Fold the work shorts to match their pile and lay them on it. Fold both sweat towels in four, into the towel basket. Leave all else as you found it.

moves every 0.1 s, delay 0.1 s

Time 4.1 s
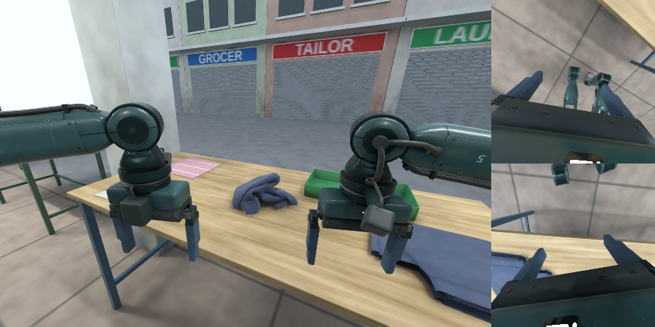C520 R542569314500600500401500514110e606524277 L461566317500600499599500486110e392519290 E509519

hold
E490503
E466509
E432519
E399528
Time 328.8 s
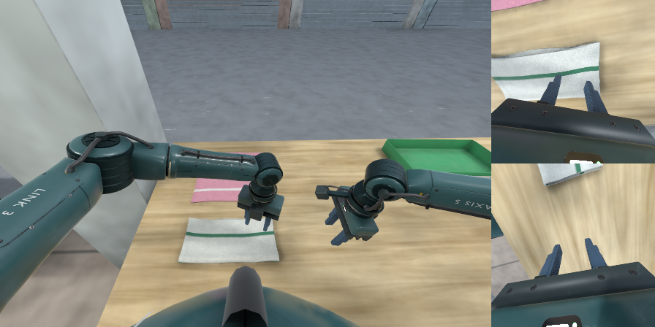C542 R557621314487599507500493600045e625548270 L507631325493600496595506469044e442555310 E500542

R519498484506500501500 L520510491504484502500e523507497
R517498484505501501500 L519513492504486502500e523508496
R512499486503501501500 L514516495502489501500
R508499490502500500500 L509514497501492501500
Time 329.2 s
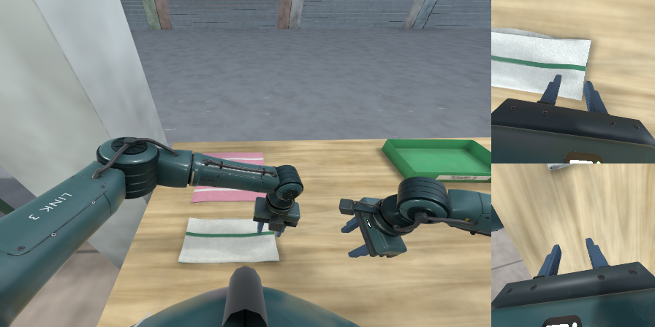C542 R565620307486598515501485599048e630546256 L515636322489599500599511493044e452557309 E500542

R504500495 L504509498
R501500498501500500503 L501503499
hold
hold
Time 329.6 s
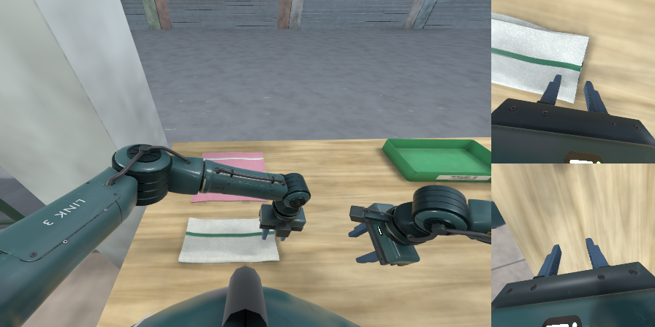C542 R568619304486597518501482598049e632545250 L518639321488599500599512500044e455559308 E500542

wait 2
L500501501
L499503501
L499505501
L498505502
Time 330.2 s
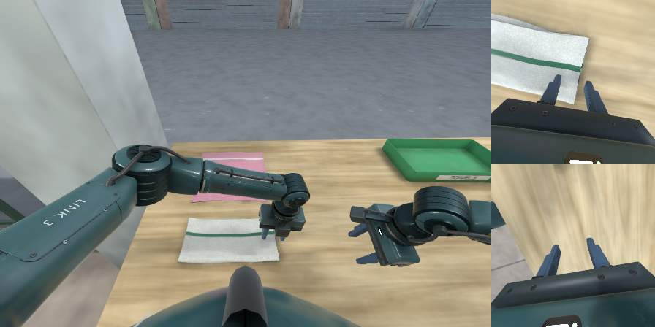C542 R568619304486597518501482598051e632545250 L518640321488599500599512500044e455559308 E500542

L499505502500500499500
L499505501
L499505501
L499505501
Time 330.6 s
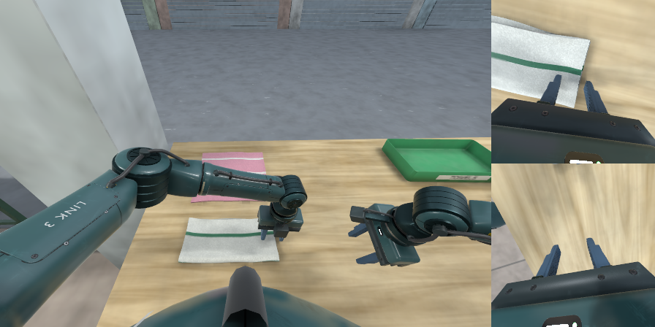C542 R568619304486597518501482598051e632545250 L517642322489599500599511500044e455561308 E500542

L499505501
L500505500
L500505500
L500505500
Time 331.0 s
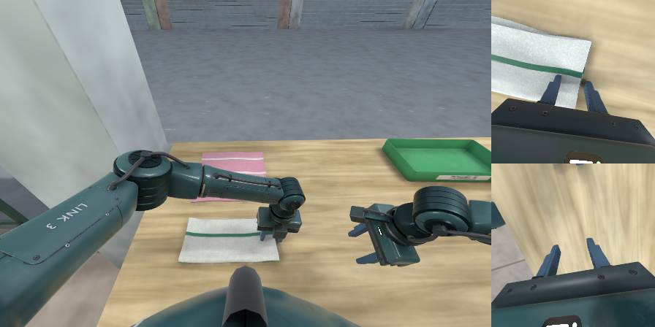C542 R567619304486597518501482598051e632545250 L517644322489599500599511500044e455562307 E500542

L500505500
L500506500
L500500500
L500500500500500500503
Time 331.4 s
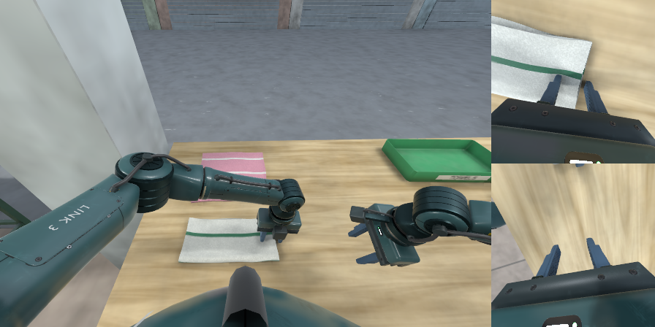C542 R568619304486597518501482598051e632545251 L517645322489599500599511500044e455563307 E500542

hold
hold
hold
hold
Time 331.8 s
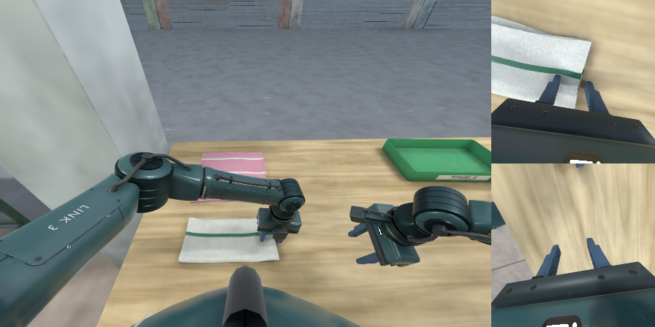C542 R567619304486597518501482598051e632545250 L517645322489599500599511500047e455563307 E500542

L499501499500500500495
L498502499500500501491
L498502500
L498502500500500500496
hold
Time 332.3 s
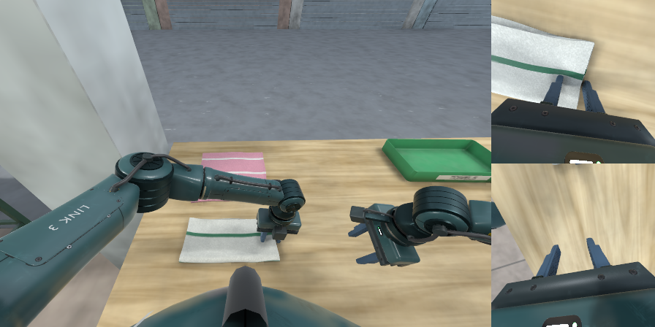C542 R568619304486597518501482598051e632545250 L516645322488599500599512500038e455563307 E500542

L498502500500500499496
hold
L499502500500499500496
L498502500
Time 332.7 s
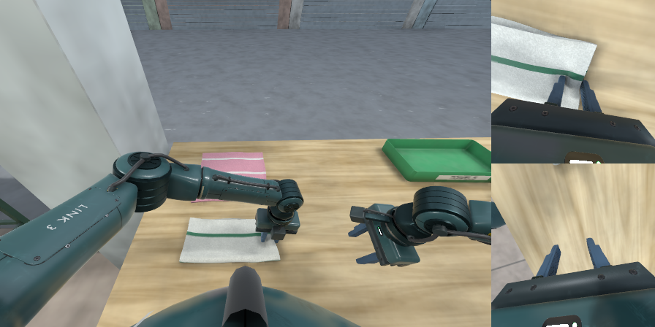C542 R568619304486597518501482598051e632545250 L516645322489599501599511500030e454563307 E500542

L498502500499500500496
hold
L499503500500500499496
L498503500
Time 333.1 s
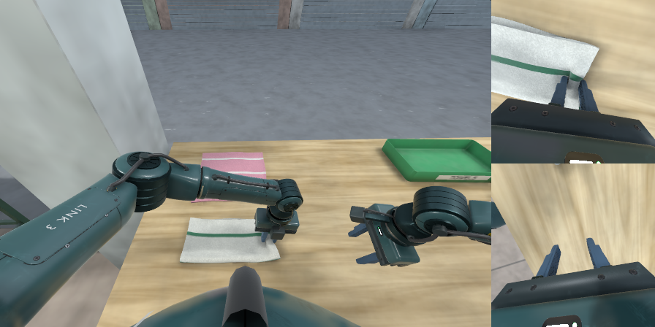C542 R568619304486597518501482598051e632545250 L515645322488599500599512500022e454563307 E500542

L498503500500500499496
L498503500
L499503500500500500495
L498503500
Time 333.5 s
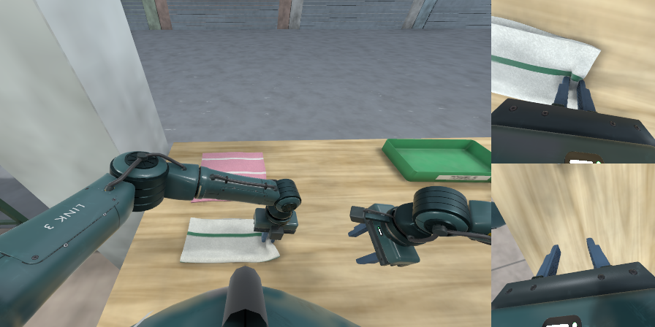C542 R568619304486597518501482598051e632545250 L514645322489599500599511500016e453562307 E500542

L499503500500500500497
hold
L500503500499500499496
hold
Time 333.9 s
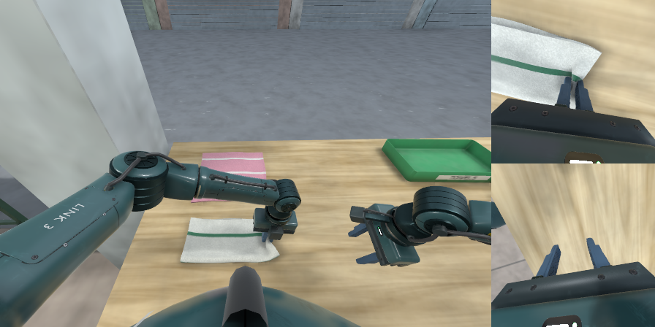C542 R568619304486597518501482598051e632545250 L514645322488599500599512500010e453562307 E500542

hold
hold
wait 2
L498499500
L496494500501499499500
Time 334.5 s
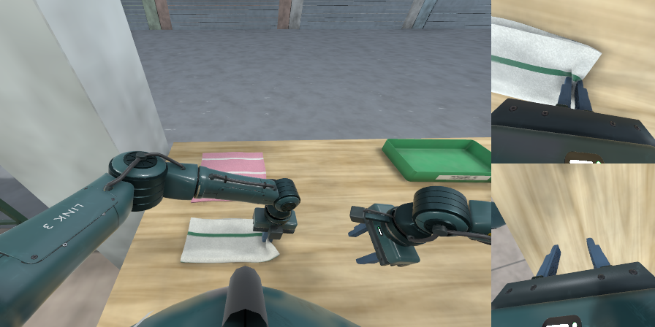C542 R568619304486597518501482598051e632545250 L514645322488599500599512500008e453562308 E500542

L493489500501499497500
L491484500500500496500
L488483500500500495500
L487483500500500494500
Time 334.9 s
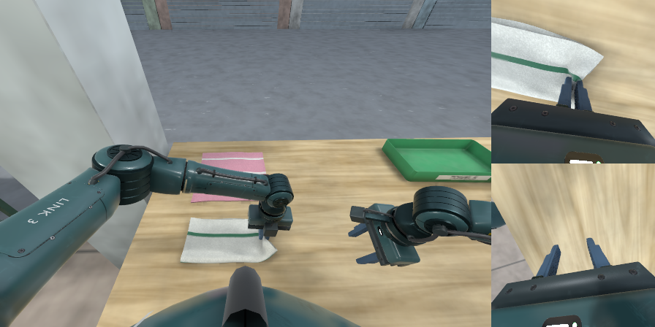C542 R568619304486597518501482598051e632545250 L511640322493600500600507500008e447560309 E500542

L487484500500500494500
L486484500499500494500e473489501
L486485500499500494500
L485485501500500494500
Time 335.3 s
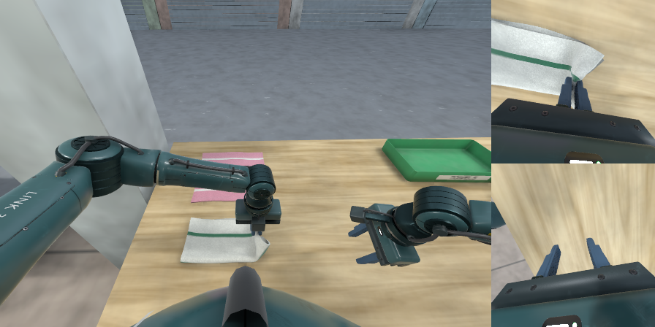C542 R568619304486597518501482598051e632545250 L505633322501600500600499501007e435556310 E500542

L485486500500500494500
L484486500500500494500
L483487500500500494500
L483488500500500494500
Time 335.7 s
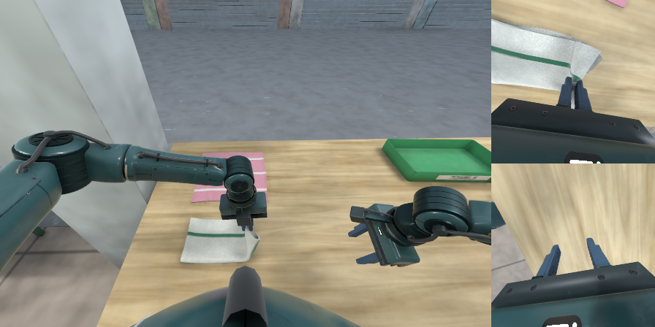C542 R567620304486597518501482598051e632545250 L498627322510599501599490501007e423553308 E500542

L483488500499500494500
L483488500499500494500
L483489500500501494500
L483492500500500494500
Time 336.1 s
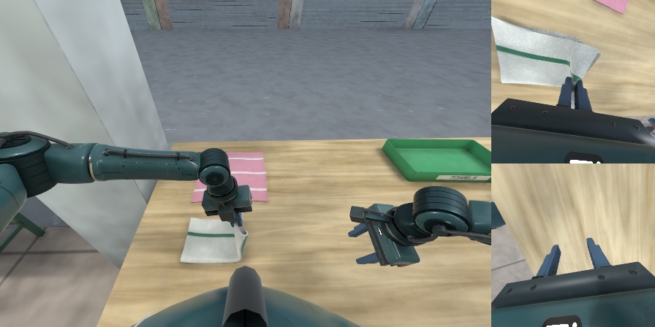C542 R567620304486597518501482598051e632545250 L491622322519598500598481501007e411551304 E500542

L483496500500500494500
L483501500500500494500e478500487
L483507500500500494500
L483510500500500493500
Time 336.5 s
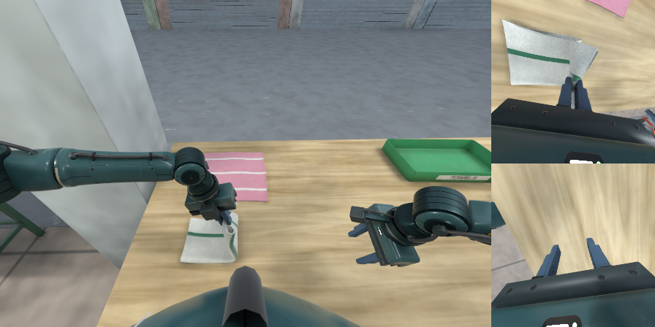C542 R568620304486597518501482598051e632545250 L484621322528596501596472500007e401551299 E500542

L483512500499500493500
L483512500500500494500
L484513501500500494500
L484513500500500494500
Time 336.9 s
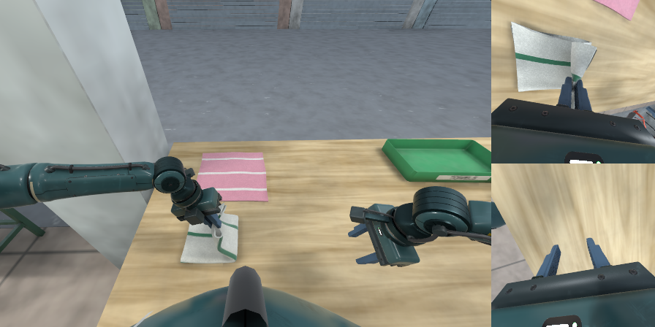C542 R568620304486597518501482598051e632545250 L477626321536593501593464500007e392554292 E500542

L484513500500500495500
L484514500500500496500
L485516501500500497500
L485516501500500497500
